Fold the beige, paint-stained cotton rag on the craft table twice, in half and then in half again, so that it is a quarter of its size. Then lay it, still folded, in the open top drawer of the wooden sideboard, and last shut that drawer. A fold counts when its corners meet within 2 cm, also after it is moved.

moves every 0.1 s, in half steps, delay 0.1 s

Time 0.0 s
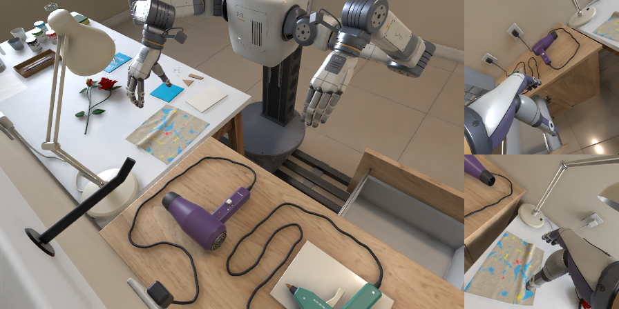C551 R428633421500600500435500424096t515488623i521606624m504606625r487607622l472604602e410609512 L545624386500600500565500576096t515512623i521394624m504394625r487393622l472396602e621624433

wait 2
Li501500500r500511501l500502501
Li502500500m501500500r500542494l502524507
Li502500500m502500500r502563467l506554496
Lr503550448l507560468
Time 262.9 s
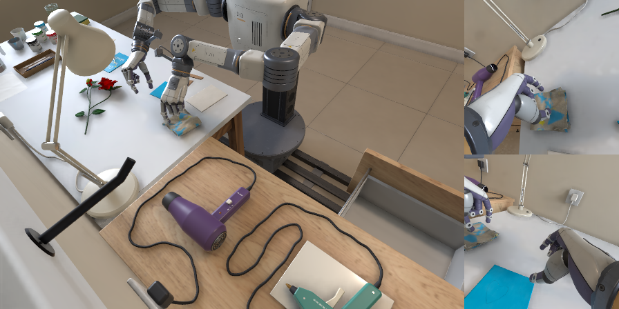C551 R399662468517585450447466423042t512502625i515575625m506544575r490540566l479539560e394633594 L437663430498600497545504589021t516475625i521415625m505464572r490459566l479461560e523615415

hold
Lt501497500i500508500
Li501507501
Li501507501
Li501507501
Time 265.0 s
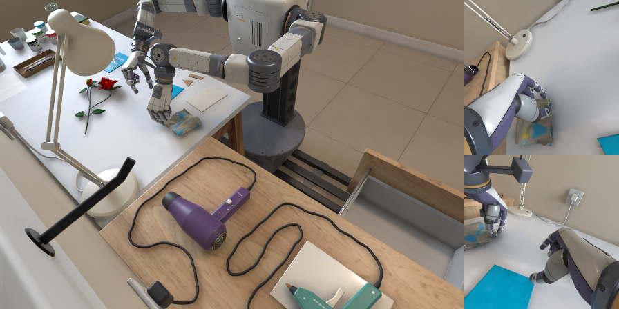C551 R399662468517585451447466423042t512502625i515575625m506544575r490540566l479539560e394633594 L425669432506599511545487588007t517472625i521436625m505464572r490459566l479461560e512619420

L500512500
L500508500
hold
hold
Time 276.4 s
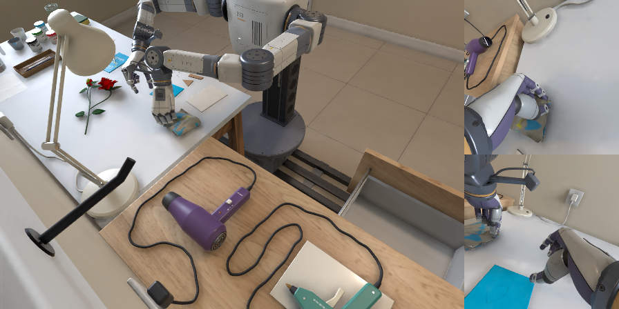C551 R399662468517585450447466423042t512502625i515575625m506544575r490540566l479539560e394633594 L426671430501599515509485598000t517465625i521444625m505464572r490459566l479461560e507620424

L499488496514500498500
L500476497503502500500
L504468499494510503500
L510466499487520504500
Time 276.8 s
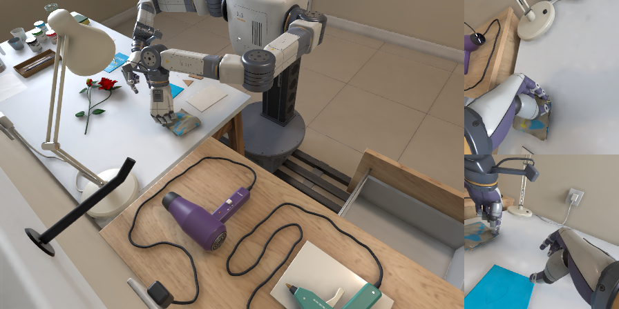C551 R399662468517585451447466423042t512502625i515575625m506544575r490540566l479539560e394633594 L426668430502597523510477597000t517465625i521443625m505464572r490459566l479461560e508620423

L524468499483526505500
L538476500483528505500
L544484500483528505500e550480472
L540490501484526504500
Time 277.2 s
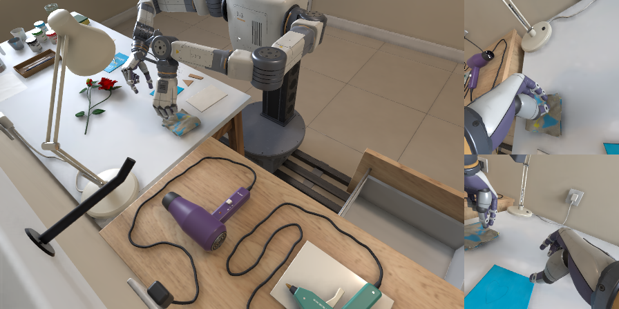C551 R399662468517585450447466423042t512502625i515575625m506544575r490540566l479539560e394633594 L432662429501599511529489595000t517465625i521443625m505464572r490459566l479461560e515616419

L531494501484522504500
L521498499487518504500
L510500499493512501500
L503500500
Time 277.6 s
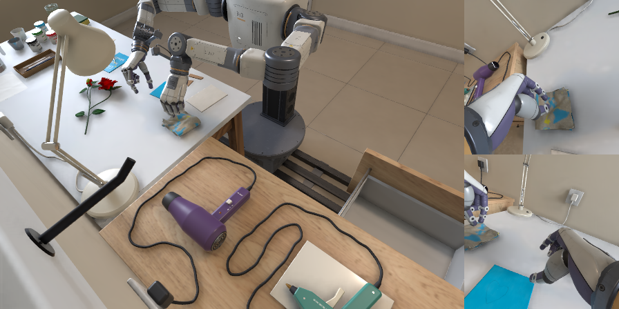C551 R399662468517585450447466423042t512502625i515575625m506544575r490540566l479539560e394632594 L438661429499600500543500590000t517465625i521443625m505464572r490459566l479461560e524614415

hold
hold
L500500500500508500500t498513500i502485500m500489537
L500500500500520500500t498517500i502481500m501462553
L503498500500534500500i502485500m502461543
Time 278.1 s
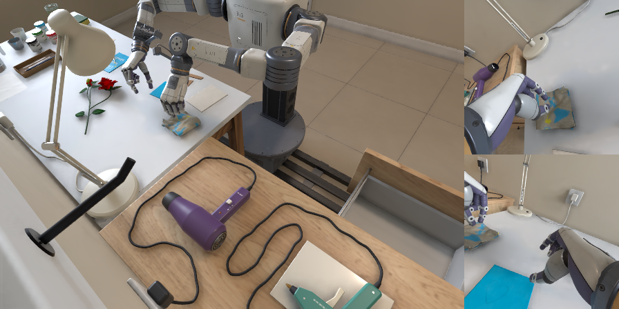C551 R399662468517585451447466423042t512502625i515575625m506544575r490540566l479539560e394632594 L438661429500600500546500589000t517468625i522440626m505465582r490459566l479461560e525614414

L504498502500546500500m501474515
L504498502500552500500m500490503e546508482
L503498503501554501500
L501496501501554501500
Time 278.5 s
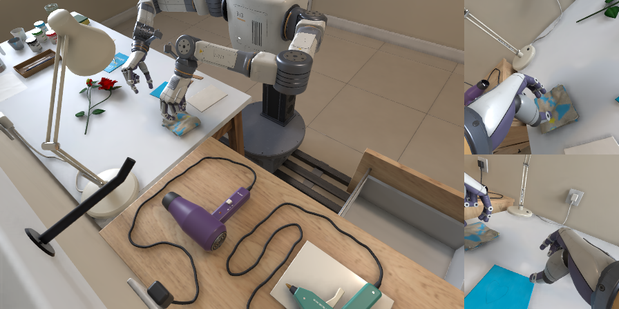C551 R399662468517585450447466423042t512502625i515575625m506544575r490540566l479539560e394633594 L438660429500600500571500571040t515482625i524425626m506427624r490459566l479461560e532615411

L501498501500554500500e536510488
L503498500499552501500
L504498502501552501500
L504498502501554501500
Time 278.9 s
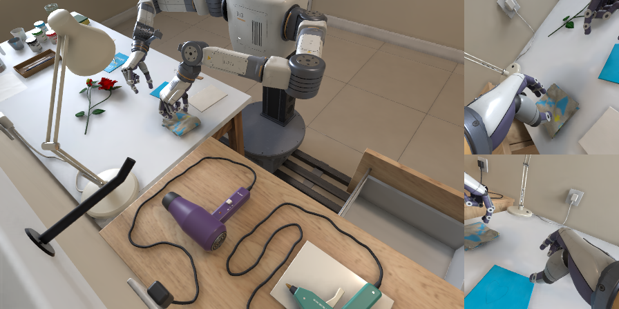C551 R399662468517585450447466423042t512502625i515575625m506544575r490540566l479539560e394632594 L439660429499600499593501538042t515482625i524425626m506425625r490459566l479461560e540618409

L501498501500554500500
L501502501500554500500
L501502499500554500500
L503506497500554500500e497516500
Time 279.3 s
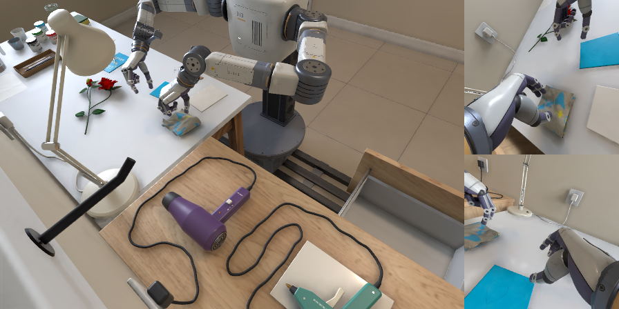C551 R399662468517585450447466423042t512502625i515575625m506544575r490540566l479539560e394632594 L439659430499600500600501499042t515482625i524425626m506425625r490459566l479461560e543622408

L501506499499554501500
L501506499499554501500
L501506499500554500500
L501506499500554500500
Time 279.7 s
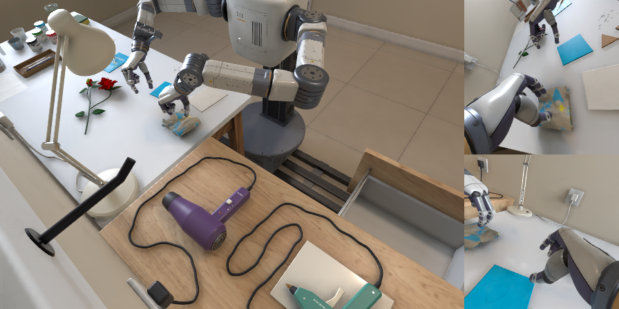C551 R399662468517585451447466423042t512502625i515575625m506544575r490540566l479539560e394633594 L440660430499600500592501461042t515482625i524425626m506425625r490459566l479461560e541626408

L501506499500550500500
L501504499500540500500
L500502500500526500500
L500500500500514500500
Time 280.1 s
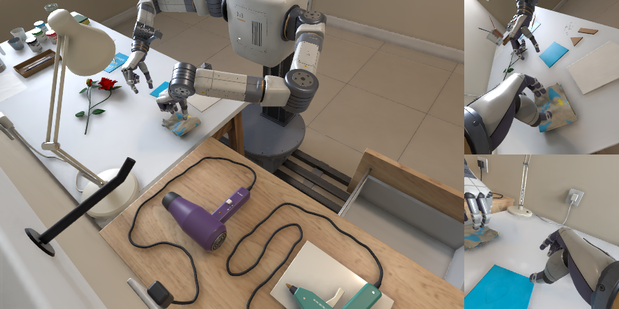C551 R399662468517585451447466423042t512502625i515575625m506544575r490540566l479539560e394633594 L440662429499600501572502431042t515482625i524425626m506425625r490459566l479461560e535630409

hold
hold
L500514500
L500526500e504506499
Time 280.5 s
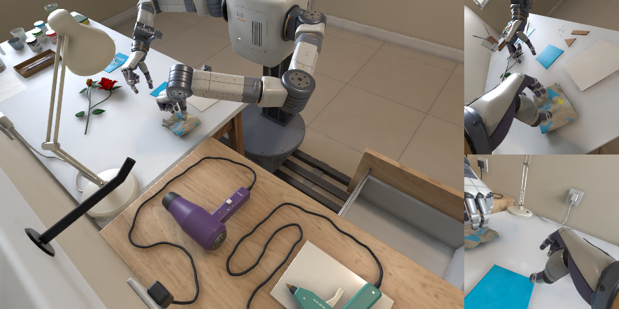C551 R399662468517585451447466423042t512502625i515575625m506544575r490540566l479539560e394633594 L440662429499600501568502427042t515482625i524425626m506425625r490459566l479461560e534630410

L501534499
L501534499
L500530500
L499522499
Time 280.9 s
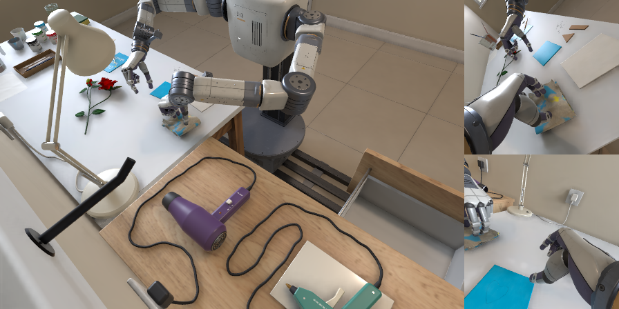C551 R399662468517585450447466423042t512502625i515575625m506544575r490540566l479539560e394633594 L440668429499600501568502427042t515482625i524425626m506425625r490459566l479461560e535633410

L500516500
L500512500
hold
hold
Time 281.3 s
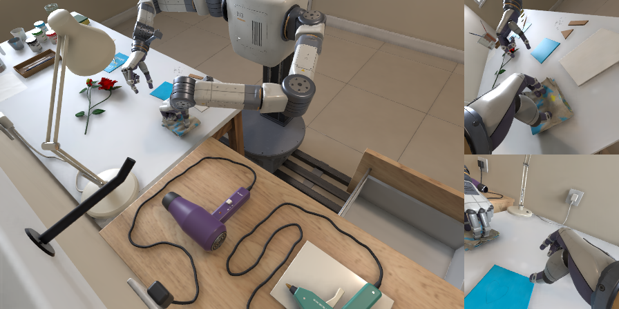C551 R399662468517585450447466423042t512502625i515575625m506544575r490540566l479539560e394633594 L440671429499600501568502427042t515482625i524425626m506425625r490459566l479461560e535635410

Lt500499500i500499500
L500508500500500500500
Lt500493500i500506500m500505500
Lt500494500i500505500
Lt500493500i500506500m500505500
Lt500493500i500506500m500505500
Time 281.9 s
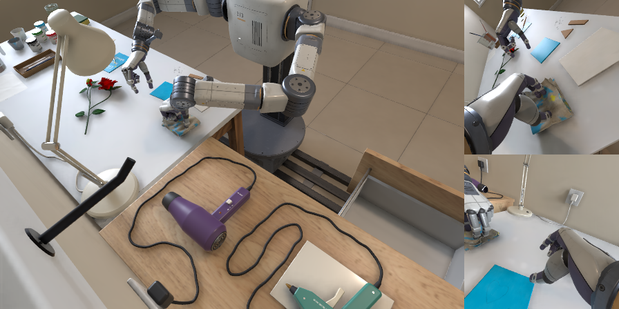C551 R399662468517585450447466423042t512502625i515575625m506544575r490540566l479539560e394633594 L440671429499600500568501427036t515480625i524429626m506428625r490459566l479461560e535634410

Li500506500m500505500
Lt500493500i500506500m500505500
Lt501492500i500506500m500505500
Lt501492499i500506500m500505500
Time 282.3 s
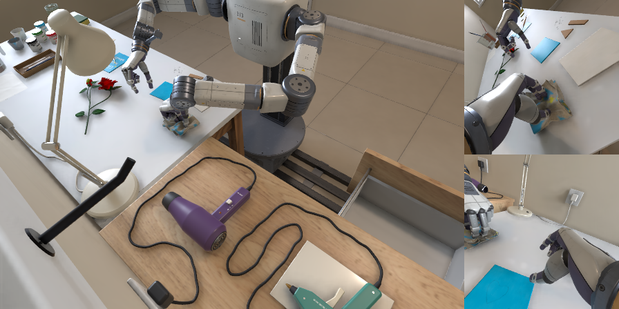C551 R399662468517585450447466423042t512502625i515575625m506544575r490540566l479539560e394633594 L440671429499600500568501427026t514475625i524435626m506434625r490459566l479461560e535634410

Lt501492499i500507500m500506500
Lt500492499i500507499m500506499
Li500507500m500506500
Lt500495500i500507500m500505500
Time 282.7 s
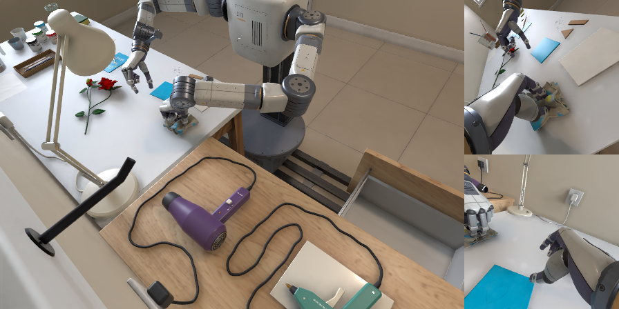C551 R399662468517585450447466423042t512502625i515575625m506544575r490540566l479539560e394633594 L440671429499600501568501427011t515468625i524443626m506440625r490459566l479461560e535635410

Lt500499500i499507499m500505500
Li499508498m500507499
Lm500507499
Lm500506499
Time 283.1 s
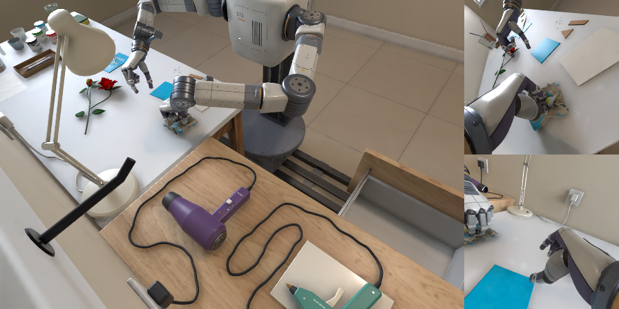C551 R399662468517585450447466423042t512502625i515575625m506544575r490540566l479539560e394633594 L440671429499600501568501427004t515467625i524450626m507446626r490459566l479461560e535635410

Lt500496499i499502499
Lt501491498i499503499m499503498l500500499
Lt501487496i498505498m499505497r500500497l500500498
Lt502484496i498507498m499506497l501500497
Lr500500497
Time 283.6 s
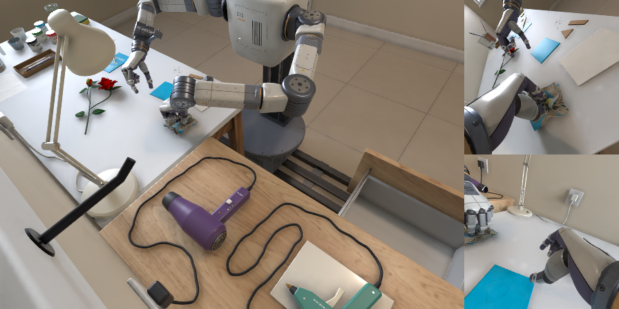C551 R399662468517585450447466423042t512502625i515575625m506544575r490540566l479539560e394633594 L440671429499600501568501427002t515467625i524451625m506449626r490459565l479461559e535635410

Lr500500497l501500497
Lt501484495i497507497
Lm499507496r500500497l500500498
Lr499500497l500500498
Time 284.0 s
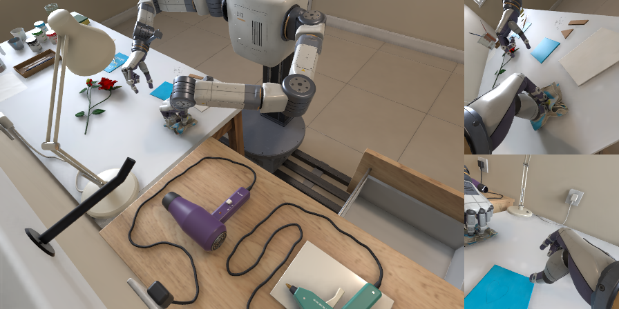C551 R399662468517585450447466423042t512502625i515575625m506544575r490540566l479539560e394633594 L440671429499600501568501427001t515467625i524452625m506449626r491459561l480461555e535635410

Lt502484495l500500498
L500504500r500499497l500499498
L500498500r500499498
L500490500m500507497l500499499
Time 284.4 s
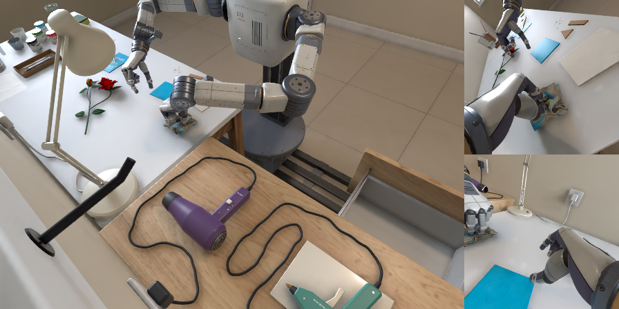C551 R399662468517585450447466423042t512502625i515575625m506544575r490540566l479539560e394633594 L440671429499600501568501427001t514467625i523452625m506449625r490459558l479460553e535634410

L500480500r500499499l500499499
L500470500
L500466500r500499499l500499499
L500470500r499499499l500499499
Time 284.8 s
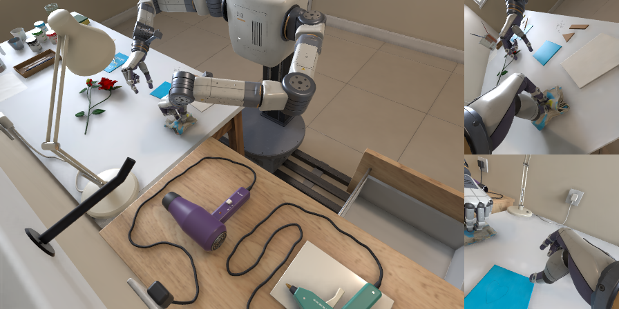C551 R399662468517585451447466423042t512502625i515575625m506544575r490540566l479539560e394633594 L440666429499600501568501427001t514467625i523452625m507450626r490458557l478459552e534633410

L500478500
L500488500
hold
hold
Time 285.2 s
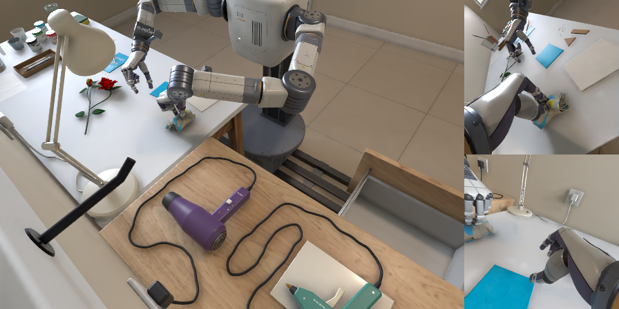C551 R399662468517585451447466423042t512502625i515575625m506544575r490540566l479539560e394633594 L440662429499600501568501427001t514467625i523452625m507450626r490457556l478458551e534631410

hold
R500490500 L500490500e501486499
R501478501 L500478500
R504464504e500482503 L506464497
R505456506e501482504 L514456498
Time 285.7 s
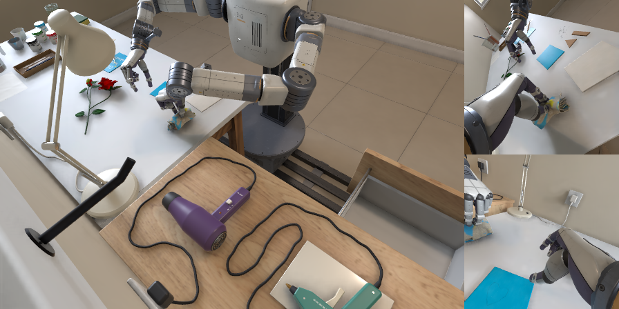C551 R399659468517585451446466423042t512502625i515575625m506544575r490540566l479539560e394633594 L440659429499600501568501427001t514467625i523452625m507450626r490457556l478458551e534629410

R511454512e503486509 L527452494
R515458516e504490510 L534458493
R514464515e503486509 L531466490
R510476510e503490509 L523474492
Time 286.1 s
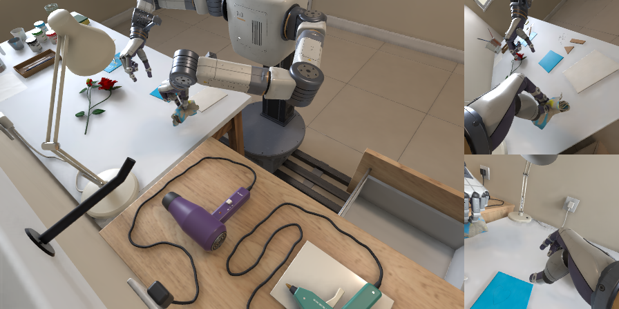C551 R401649471517585450446466423042t512502625i515575625m506544575r490540566l479539560e394629595 L446650428499600501568501427001t514467625i523452625m507450626r490457556l478458551e538624409

R504486504 L513486496
hold
R500500500
hold
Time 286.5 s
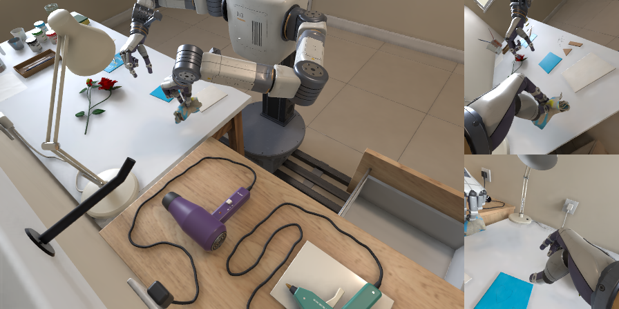C551 R402647472517585450447466423042t512502625i515575625m506544575r490540566l479539560e395628596 L448647427499600501568502427001t514467625i523452625m507450626r490457556l478458551e540623408

hold
hold
hold
hold
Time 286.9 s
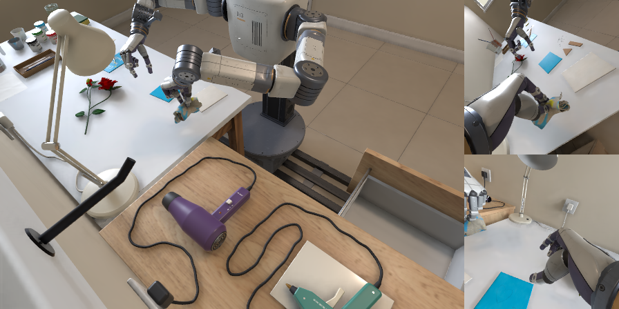C551 R402647472517585451447466423042t512502625i515575625m506544575r490540566l479539560e395628596 L448647427499600501568501427001t514467625i523452625m507450626r490457556l478458551e540623408

hold
hold
L516498493500490500500
L534496484500480500500
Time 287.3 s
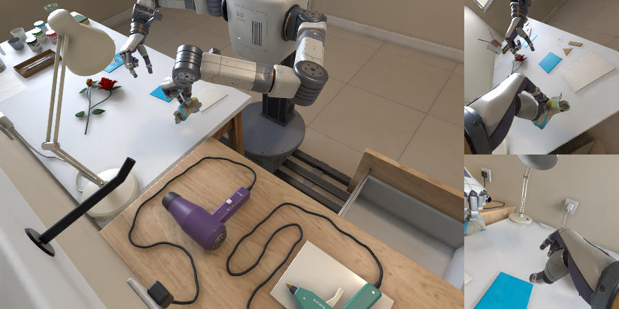C551 R402647472517585451447466423042t512502625i515575625m506544575r490540566l479539560e395628596 L448647427499600501569501427001t514467625i523452625m507450626r490457556l478458551e540623408

L563492471500464500500
L586490463500450500500
R500500500 L600488455500440500500
L606488452500436500500
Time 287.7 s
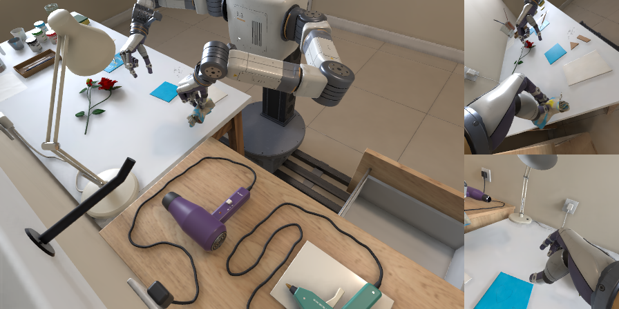C551 R402647472517585450447466423042t512502625i515575625m506544575r490540566l479539560e395628596 L463646421499600500587501451001t514467625i523452625m507450626r490457556l478458551e557622406

L606488452500436500500
L605488454500436500500
L605490451500438500500e615494537
L603492447501440499500e602496541
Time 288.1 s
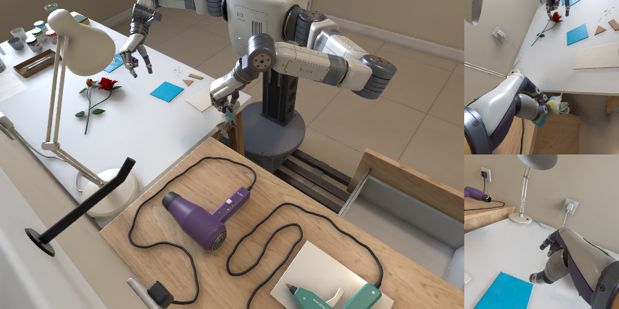C551 R402647472517585450447466423042t512502625i515575625m506544575r490540566l479539560e395628596 L486643410498600499600502496000t513467625i523453624m507450625r490457556l478458551e585622410

L602496439501440499500e593506544
L601500435501442499500e581508545
L601502432500444500500
L601502432500444500500
